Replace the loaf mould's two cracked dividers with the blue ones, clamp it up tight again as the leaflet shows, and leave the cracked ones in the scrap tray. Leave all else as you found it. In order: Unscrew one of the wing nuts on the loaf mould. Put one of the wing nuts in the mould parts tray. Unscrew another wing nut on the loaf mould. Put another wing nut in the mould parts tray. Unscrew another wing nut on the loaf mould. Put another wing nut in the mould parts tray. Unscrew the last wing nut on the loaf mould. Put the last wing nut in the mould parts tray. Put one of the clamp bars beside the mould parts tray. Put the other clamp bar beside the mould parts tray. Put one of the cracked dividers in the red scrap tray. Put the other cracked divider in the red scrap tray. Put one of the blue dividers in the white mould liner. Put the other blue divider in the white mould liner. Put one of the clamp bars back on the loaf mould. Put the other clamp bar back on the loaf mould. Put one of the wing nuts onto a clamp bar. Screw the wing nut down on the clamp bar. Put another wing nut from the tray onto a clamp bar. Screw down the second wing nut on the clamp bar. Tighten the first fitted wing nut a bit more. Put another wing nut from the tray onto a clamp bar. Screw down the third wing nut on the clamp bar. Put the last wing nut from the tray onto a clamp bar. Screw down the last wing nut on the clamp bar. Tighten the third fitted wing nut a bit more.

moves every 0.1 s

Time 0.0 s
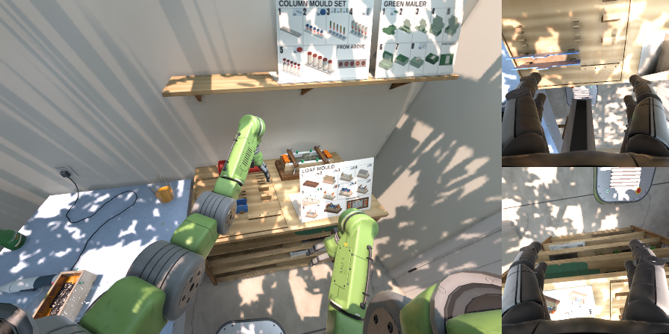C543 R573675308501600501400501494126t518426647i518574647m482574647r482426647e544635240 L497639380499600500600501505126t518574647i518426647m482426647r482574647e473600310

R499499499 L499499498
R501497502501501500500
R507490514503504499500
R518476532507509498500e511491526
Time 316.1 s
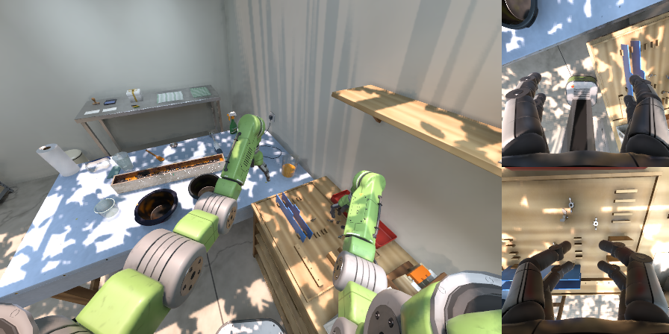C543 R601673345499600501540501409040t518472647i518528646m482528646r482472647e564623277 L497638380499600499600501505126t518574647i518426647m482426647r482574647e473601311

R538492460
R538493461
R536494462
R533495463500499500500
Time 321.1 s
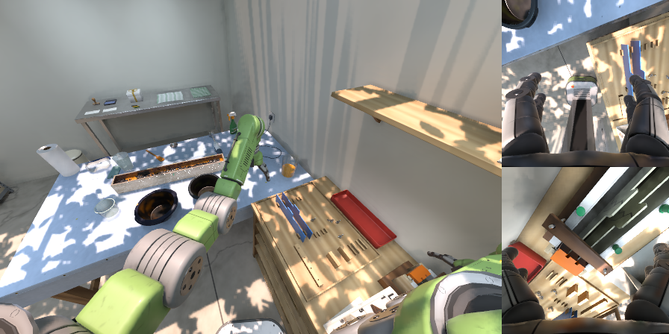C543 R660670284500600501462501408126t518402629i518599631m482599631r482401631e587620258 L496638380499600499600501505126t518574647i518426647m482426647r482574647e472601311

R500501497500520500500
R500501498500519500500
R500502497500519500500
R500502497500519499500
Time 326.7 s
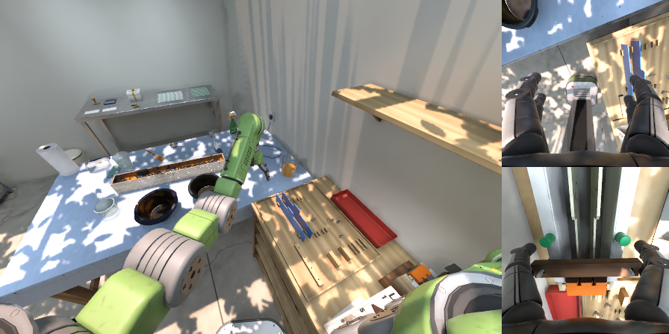C543 R661680282500600500409501459126t518422643i518576643m482591636r482411638e587622257 L496637380499600499600501505126t518574647i518426647m482426647r482574647e473601311

R498499499t500493496i500509496m500493504r500505503
R498498499t500489495m500492505r500506503
R499496499m500491506r500507504
R499493499m500490506r500509505
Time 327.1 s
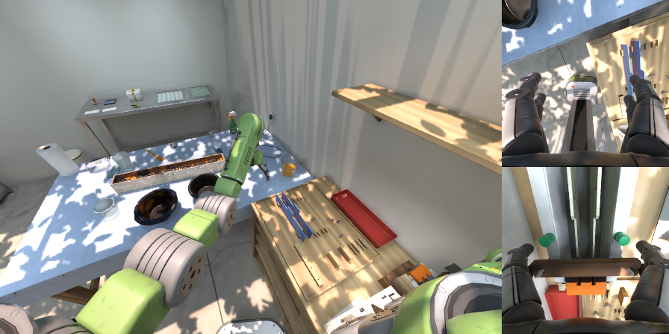C543 R661680281500600500409500459126t518416640i518583641m482591637r482410637e587622257 L496637380499600499600501505126t518574647i518426647m482426647r482574647e472601311

R499492499m500489506r500510505
R499492499i500501500m500489506r500511506
R499491499m500489505r500511506
R499490499r500510505
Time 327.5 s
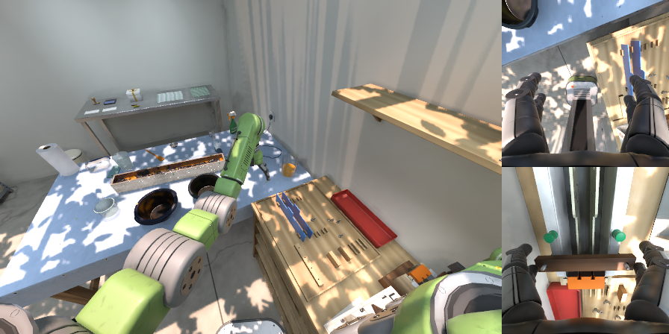C543 R661676282500600500409501459126t518415640i518585640m482584641r482416641e587621257 L496637380499600499600501505126t518574647i518426647m482426647r482574647e473601311

R500489499m500493503
R500490499m500502499r500498499
R499494499m500506497r500495497
Rm500507497r500494497
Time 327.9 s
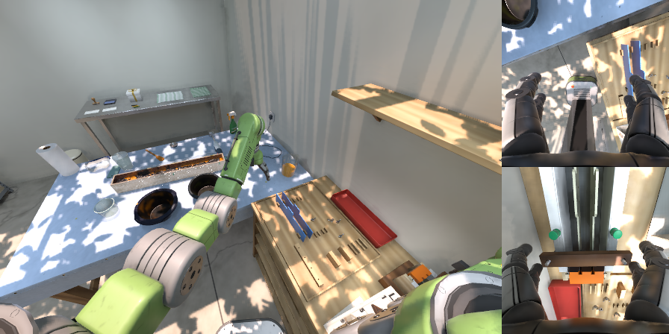C543 R661673282500600500409500459126t518415640i518585640m482580642r482419642e587619257 L496637380499600499600501505126t518574647i518426647m482426647r482574647e472601311

hold
hold
R500495499501504500500
R502491500500509500500r500499500
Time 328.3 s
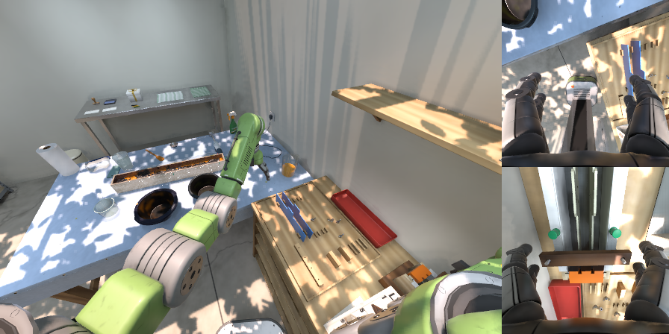C543 R661672282500600501408500460126t518415640i518585640m482585640r482416640e588619257 L496637380499600499600501505126t518574647i518426647m482426647r482574647e473601311

R503487501500514500500
R503486502500517500500
R504489502500519499500
R505494503500520500500
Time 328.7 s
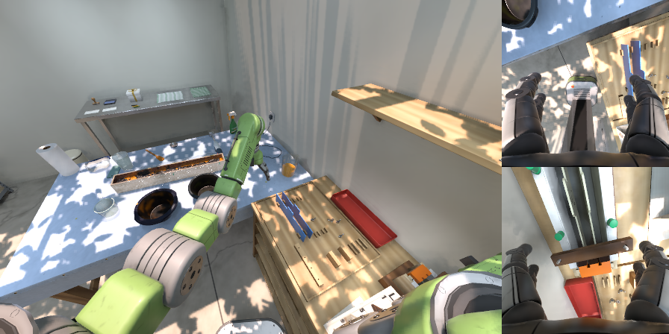C543 R663668283501600500401501483126t518415640i518585640m482585640r482415640e590617258 L496637380499600499600501505126t518574647i518426647m482426647r482574647e473601311

R505498503500520500500
R505499503500519500500
R504499503500519500500
R504498503500519500500
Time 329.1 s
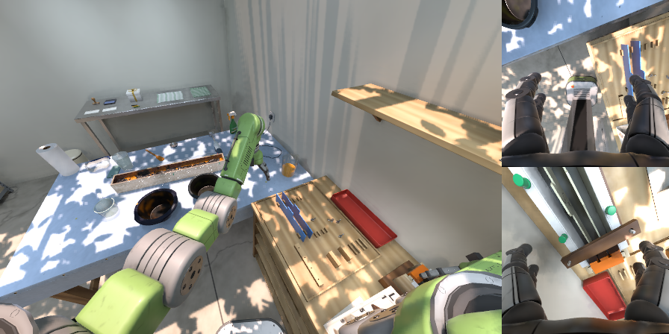C543 R665667284501600500400501508126t518415640i518585640m482585640r482415640e593617260 L496637380499600499600501505126t518574647i518426647m482426647r482574647e473601311

R504499503500519499500
R504499504501519499500
R504499504501519500500
R505498503500520500500
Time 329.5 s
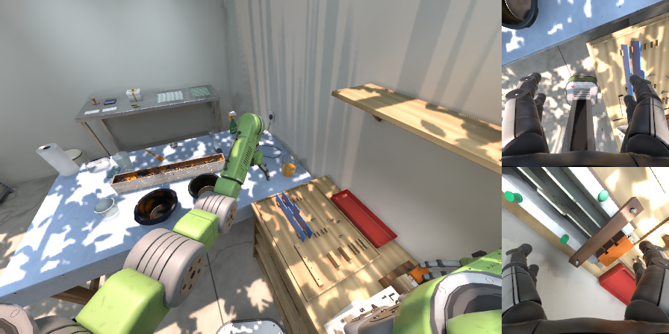C543 R667667286501600500408501539126t518415640i518585640m482585640r482415640e595618261 L496637380499600499600501505126t518574647i518426647m482426647r482574647e473601311

R505498503500520500500
R504499504500519500500
R504499504500519500500
R504498504500519499500
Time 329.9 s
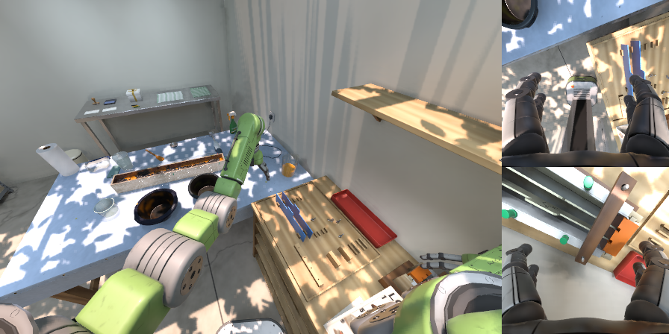C543 R670667288500600499423501563126t518415640i518585640m482585640r482415640e598617262 L496637380499600499600501505126t518574647i518426647m482426647r482574647e472601311

R504498504500519499500
R504499504500519500500
R505499503501520500500
R504499503501519500500
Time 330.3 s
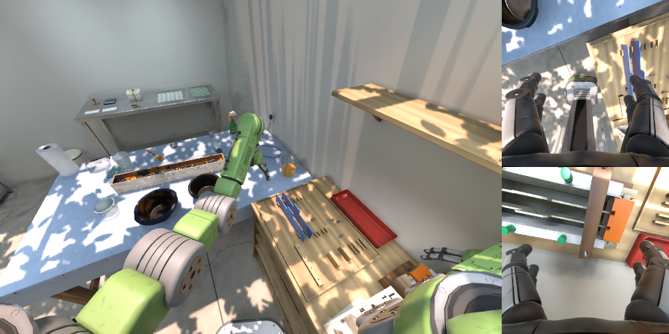C543 R672667290500600499444501583126t518415640i518585640m482585640r482415640e601617264 L496637380499600499600501505126t518574647i518426647m482426647r482574647e472601311

R503499502500515499500
R502499502500511499500
R500499500500506500500
R499498499
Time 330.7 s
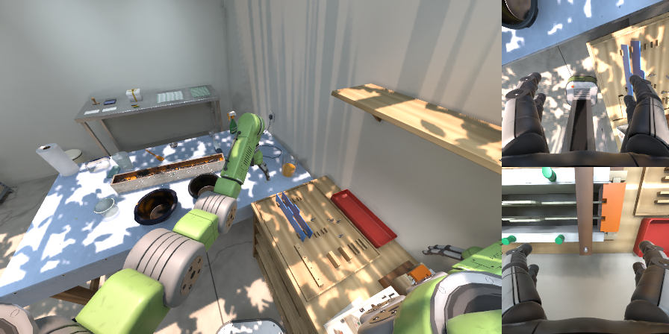C543 R673667291500600499459501591126t518415640i518585640m482585640r482415640e602617265 L496637380499600499600501505126t518574647i518426647m482426647r482574647e472601311

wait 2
Rr500501500
R499499499t500503502i500497502m500497502r500503502
Rt500507504i500493504m500493504r500507504
Rt500509506i500490506m500490506r500509506
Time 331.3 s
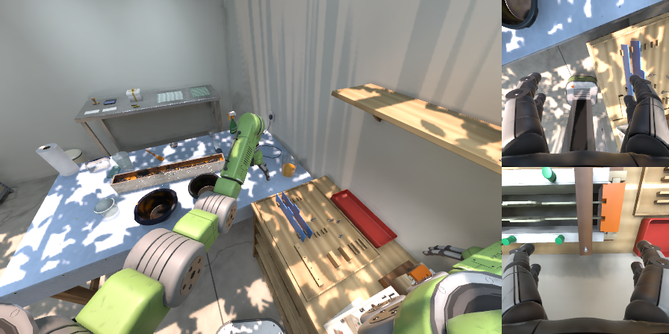C543 R673667291500600499459501591126t518420643i518581642m482581643r482419643e602616265 L496637380499600499600501505126t518574647i518426647m482426647r482574647e472601311

Rt500508505r500509505
hold
Ri500497502m500497501
hold
hold
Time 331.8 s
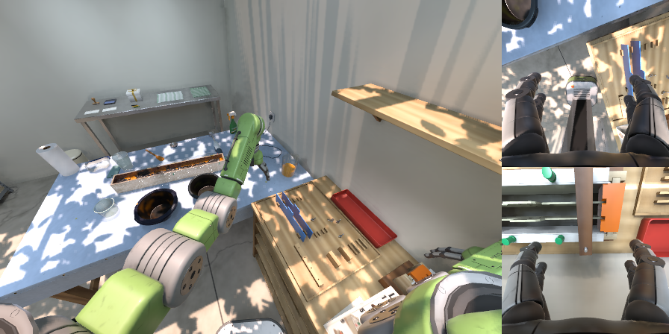C543 R673667291500600499459501591126t518426647i518574647m482574646r482426646e602616265 L496637380499600499600501505126t518574647i518426647m482426647r482574647e472601311

Rt500505500i500494500m500495500r500506500
Rt500511500i500488500m500489500r500512500
Rt500511500i500489500m500488500r500512500
Rt500509500i500489500m500489500r500511500
Rt500506500i500489500m500489500r500511500
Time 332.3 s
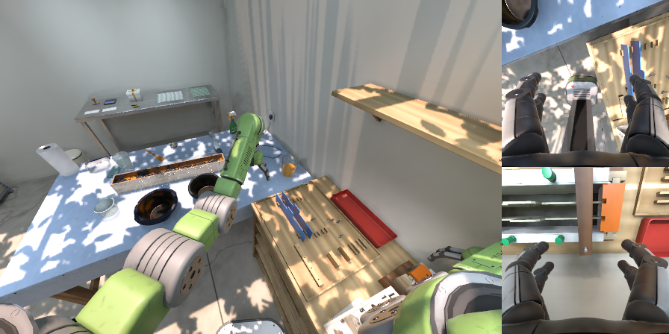C543 R673667291500600499459501591107t518438647i518561647m482561647r482439647e602616265 L496637380499600499600501505126t518574647i518426647m482426647r482574647e472601311

Rt500506500i500489500m500488500r500511500
Rt500506500i500489500m500488500r500511500
Rt500507500i500489500m500488500r500511500
Rt500507500i500489500m500488500r500512500
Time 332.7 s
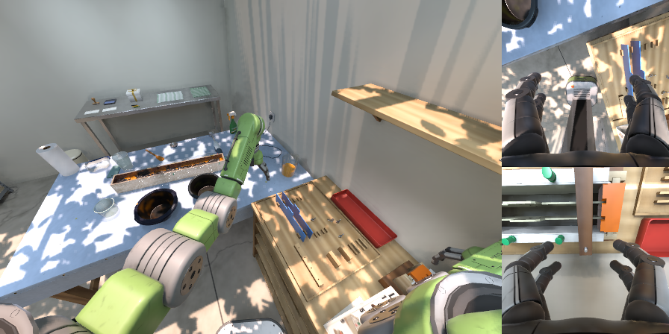C543 R673667291500600499459501591086t518446647i518548647m482547647r482452647e602616265 L496637380499600499600501505126t518574647i518426647m482426647r482574647e472601311

Rt500508500i500489500m500488500r500512500
Rt500509500i500489500m500488500r500512500
Rt500509500i500488500m500488500r500512500
Rt500509500i500488500m500488500r500512500
